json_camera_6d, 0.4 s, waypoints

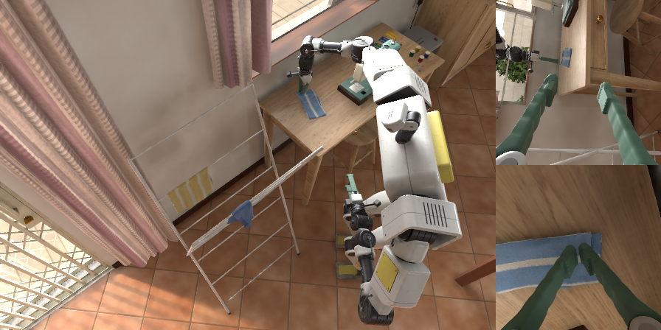R 326 -444 2124, 3 52 86, -33 -80 50, 4. L 494 85 1714, 0 -68 73, 12 73 67, 61. Camera 2408, -4 -52 -85
{"right": {"position": [0.326, -0.444, 2.124], "rotation": [-0.944, 0.297, -0.142, -0.328, -0.803, 0.497], "gripper": 0.004}, "left": {"position": [0.494, 0.085, 1.714], "rotation": [0.992, -0.087, -0.086, 0.122, 0.729, 0.674], "gripper": 0.061}}

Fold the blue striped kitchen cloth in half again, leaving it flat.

{"right": {"position": [0.355, -0.454, 2.045], "rotation": [-0.925, 0.342, -0.169, -0.380, -0.785, 0.490], "gripper": 0.067}, "left": {"position": [0.494, 0.085, 1.714], "rotation": [0.993, -0.087, -0.086, 0.122, 0.729, 0.674], "gripper": 0.061}}
